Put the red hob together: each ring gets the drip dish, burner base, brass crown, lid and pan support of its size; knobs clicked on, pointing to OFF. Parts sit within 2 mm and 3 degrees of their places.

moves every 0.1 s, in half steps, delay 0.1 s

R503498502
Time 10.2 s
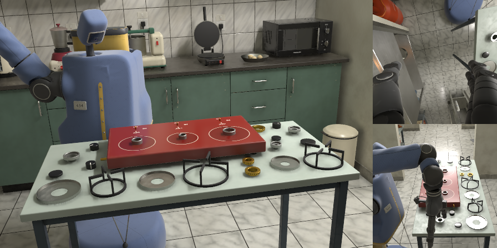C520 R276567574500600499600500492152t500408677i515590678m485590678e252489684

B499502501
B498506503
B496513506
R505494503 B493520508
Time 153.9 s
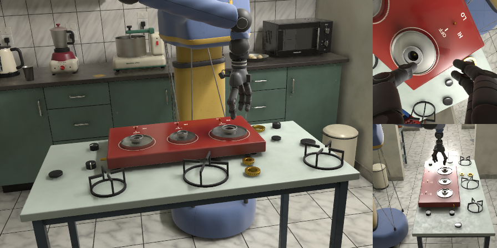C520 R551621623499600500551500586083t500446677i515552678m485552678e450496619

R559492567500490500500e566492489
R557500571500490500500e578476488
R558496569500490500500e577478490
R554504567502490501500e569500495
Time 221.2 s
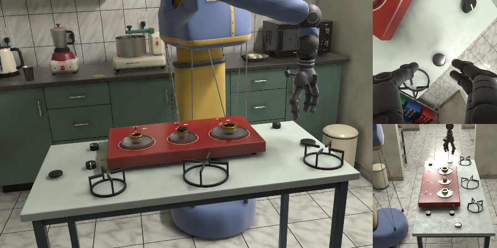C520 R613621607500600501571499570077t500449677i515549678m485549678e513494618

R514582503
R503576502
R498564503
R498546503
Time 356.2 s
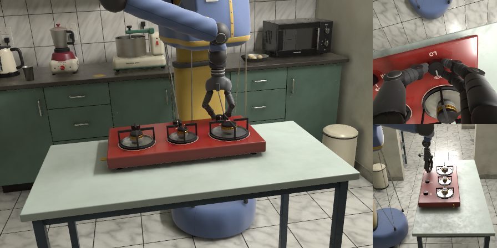C520 R531634646501600500599499487026t500475676i515524678m485524678e436503623

hold
R501502503
R501502503
R501502503t500518493i500486495m500483493
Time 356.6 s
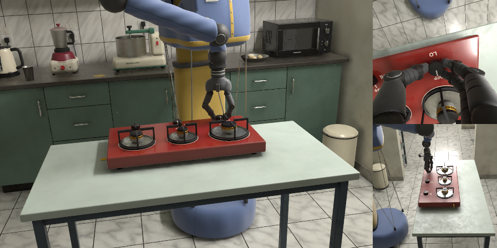C520 R531635646501600499599499487026t500475676i515524678m485524678e436503623

R501496503t500522491i500483494m500480492
hold
hold
hold
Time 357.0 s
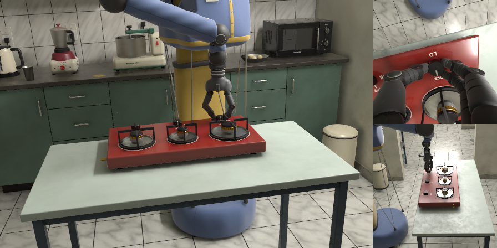C520 R531635646501600499599499487025t500475676i515523677m485523678e436504623

hold
hold
Rt500525490i500481493m500479492
hold
hold
R501494503
hold
hold
hold
hold
hold
R501496503
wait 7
R501498503t500518494i500487496m500485495
Rt500505499i500496499m500495499
Rt500499500i500501500m500501500
Rt500498500i500502500m500502500
R501498503t500497500i500503500m500503500
Rt500496500i500504500m500504500
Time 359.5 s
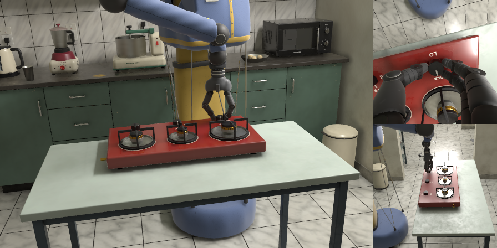C520 R531635646501600499599499487030t500473676i515526678m485526678e436504623

Rt500487500i500514500m500514500
Rt500487500i500514500m500515500
Ri500510500m500510500
hold
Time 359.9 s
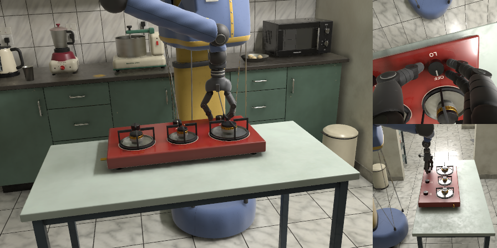C520 R531635646501600499599499487056t500460677i515539678m485539678e436504623

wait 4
R501496503
R501492503
R502488501
R502482501
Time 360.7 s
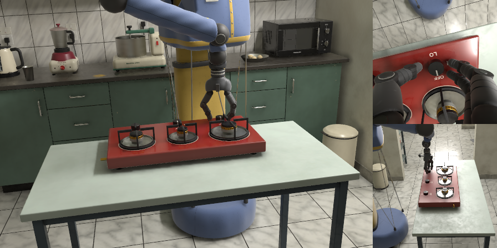C520 R531635646501600499599499487059t500458677i515540678m485540678e436503623

R502474501
R501466503
R500458504
R502450505
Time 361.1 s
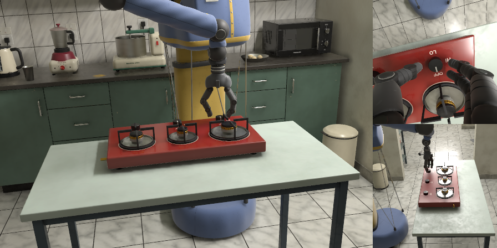C520 R531630646501600499599498487059t500458677i515540678m485541678e435501623

R502442505e490462501
R500436509
R499432513
R500430516
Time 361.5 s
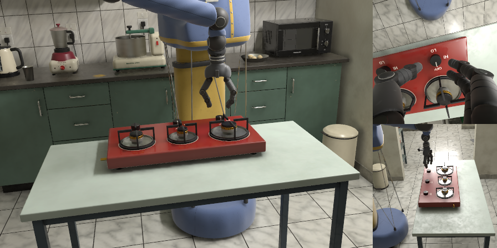C520 R531618647502600499599498487059t500458677i515541678m485541678e433493624

R499430518e500438504
R500432521e504422505
R501438523e499436506
R499448527
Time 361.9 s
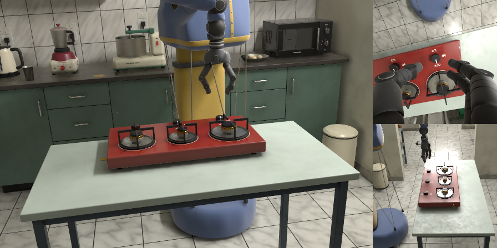C520 R531606649502600499599498487059t500458677i515541678m485541678e433481624

R495456525
R495468520
R497478517
R500488512
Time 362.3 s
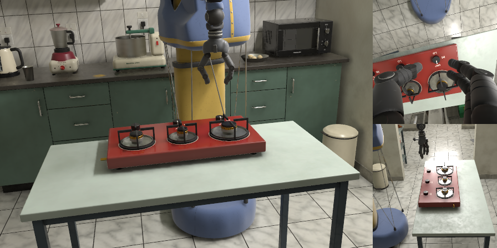C520 R530595654502600499599498487059t500458677i515541678m485541678e432474626

hold
hold
hold
R501496503
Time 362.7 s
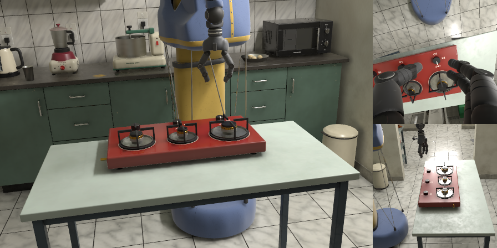C520 R530594655501600499599499487059t500458677i515541678m485541678e433474626

hold
hold
hold
hold
